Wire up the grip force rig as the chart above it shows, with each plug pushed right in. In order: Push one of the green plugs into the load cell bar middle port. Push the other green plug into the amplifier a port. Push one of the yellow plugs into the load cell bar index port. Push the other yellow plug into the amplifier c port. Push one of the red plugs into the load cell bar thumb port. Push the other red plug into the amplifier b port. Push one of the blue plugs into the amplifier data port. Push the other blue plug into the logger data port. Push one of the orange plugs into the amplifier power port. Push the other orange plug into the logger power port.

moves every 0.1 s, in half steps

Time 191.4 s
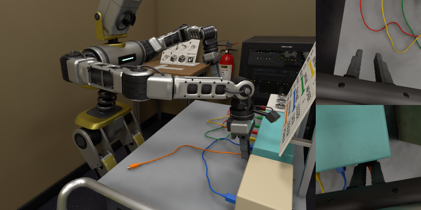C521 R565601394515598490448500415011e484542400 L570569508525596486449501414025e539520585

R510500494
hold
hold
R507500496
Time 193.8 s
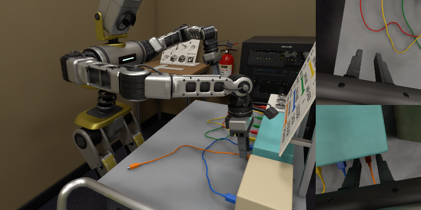C521 R563598395516598490448500415031e483541398 L570569508525596486449501414025e539520585

R481458507500504500500
R469464507500514500500
R455474506501524502500
R448488503503530501500e464484463 Le500500500
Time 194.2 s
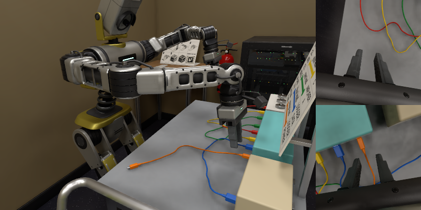C521 R556591396515598488438500422031e477538392 L570569508525596486449500414025e539520585

R446500500503532501504
R446506500503532501500
R448504499503534501500
R448504499503534501497
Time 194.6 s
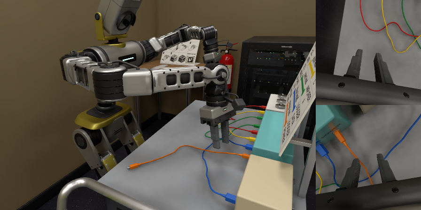C521 R544591396512598487420502440035e469536385 L570569508525596486449500414025e539520585

R446502500503534501500
R446502500503534501500
R446502500503534501500
R447504502504534502500
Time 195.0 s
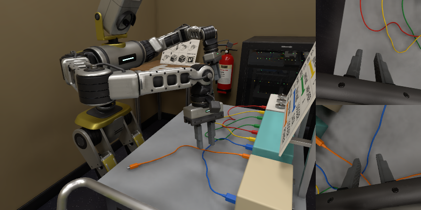C521 R532592396508599486407503462032e461537379 L570569508525596486449500414025e539520585

R447504502504534502500
R447504502503534501500e465494484
R446502500501534502500
R446500500501534502500
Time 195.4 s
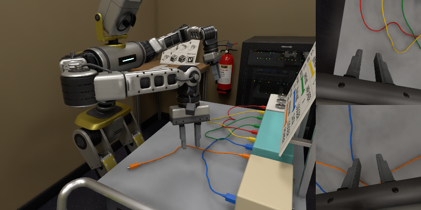C521 R520593396504599486401502488032e453536376 L570569508525596486449500414025e539521585

R447502502503534501500
R447504502503534501500
R447504502503532501500
R446504500503532501500
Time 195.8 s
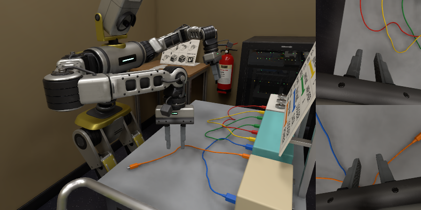C521 R509593397501599487401502513032e444537373 L570569508525596486449500414025e539521585

R446504500503534501500
R446504500503534501500
R446504500503534501500
R446504500503534501500
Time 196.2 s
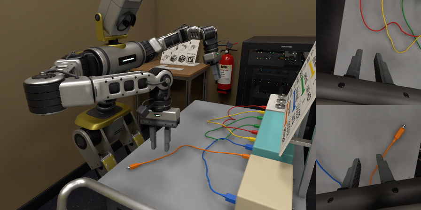C521 R497594397498599489408502538032e435538371 L570569508525596486449500414025e539521585

R447506502501534502500
R447506502501534502500
R447504502503532501500
R446502500503532501500e449494501
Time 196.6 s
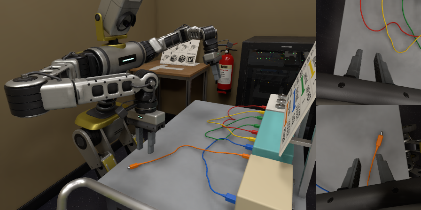C521 R485595397495600492420501560032e424539370 L570569508525596486449500414025e539521585

R449506501503532501500
R459526502503528501500
R469546503501520502500
R483548503501510502500
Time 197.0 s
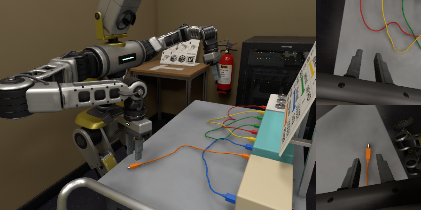C521 R477602397493600494433500574032e416540371 L570569508525596486449501414025e539520585

R494542501
R500532500
R500524500
R500512500
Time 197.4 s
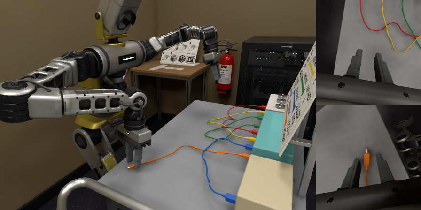C521 R477608397492600494433499574032e416542371 L570569508525596486449501414025e539520585

R500504500
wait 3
R502502499
R503504498
R503504498
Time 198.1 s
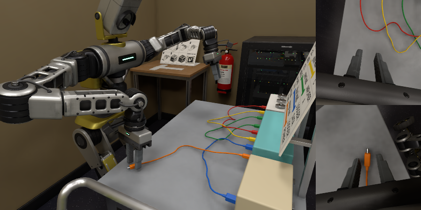C521 R477609397493600494433499574032e416543371 L570569508525596486449501414025e539520585

R502504499
R502506499
R501506497
hold
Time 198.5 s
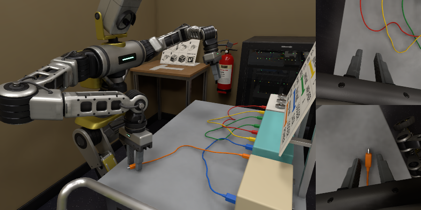C521 R477610397493600494433499574032e416543371 L570569508525596486449501414025e539520585

hold
hold
R500500500500500500468
hold
hold
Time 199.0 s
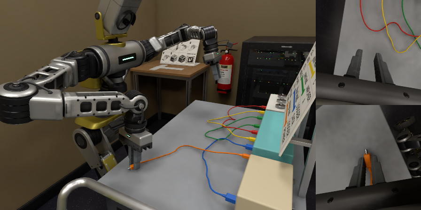C521 R477610397493600494433499574011e416543371 L570569508525596486449501414025e539520585

hold
hold
hold
R500490500
R502480499
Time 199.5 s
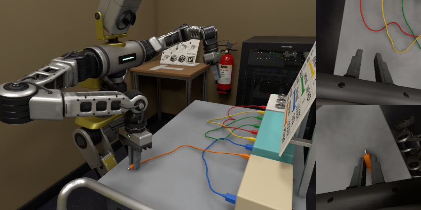C521 R477609397493600494433499574011e416543371 L570569508525596486449501414025e539520585

R504466500499498498500
R508460498500492500500
R517464494500482500500
R525476492500472500500
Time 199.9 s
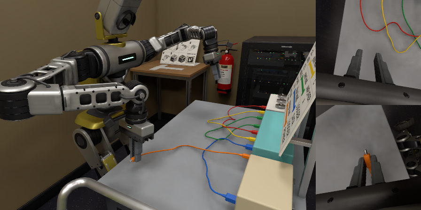C521 R479602396494600494428500569011e417541371 L570569508525596486449501414025e539520585

R530486491500468500500
R528490492500468500500
R530490491500468500500e525492499
R533490492500468500500
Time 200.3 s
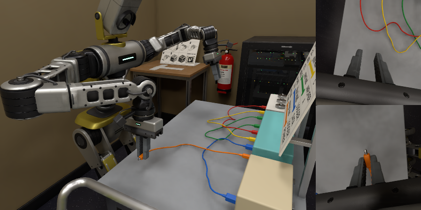C521 R486599394495600492413500550011e422540370 L570569508525596486449501414025e539520585

R533492492499468498500
R531492493499468498500
R531492493500468500500
R531492493500468500500
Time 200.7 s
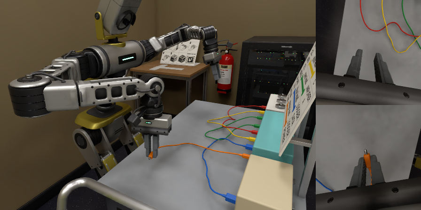C521 R493597393497600491404500527011e427539370 L570569508525596486449501414025e539520585

R531492493499468498500
R530492491499468498500
R530492491500468500500
R530492491500468500500e519492500
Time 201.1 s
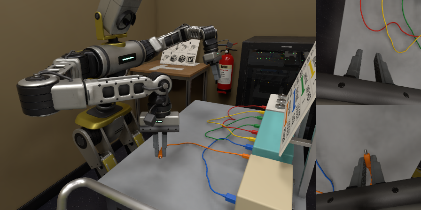C521 R499595391500600491400500503011e432539370 L570569508525596486449501414025e539520585

R530494491500468500500
R532494490500468500500
R537498487500468500500
R542502484499468498500
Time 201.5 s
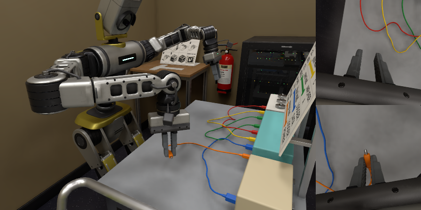C521 R506594388502600491402500478011e437538371 L570569508525596486449501414025e539520585

R544504480499468498500
R546504479500468500500
R546504479500468500500
R546504479500468500500
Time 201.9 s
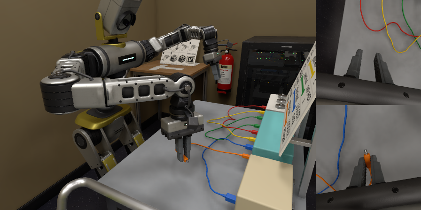C521 R516595384504600492411500455011e444539373 L570569508525596486449501414025e539520585

R548504478499468498500e534496510
R547504476499468498500
R547504476500468500500
R546506479500468500500
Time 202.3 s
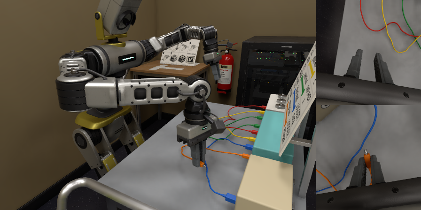C521 R527596379506600494424500435011e452539375 L570569508525596486449501414025e539520585

R549506480499468498500
R548508478499468498500
R549510477500470500500
R548512475500474500500
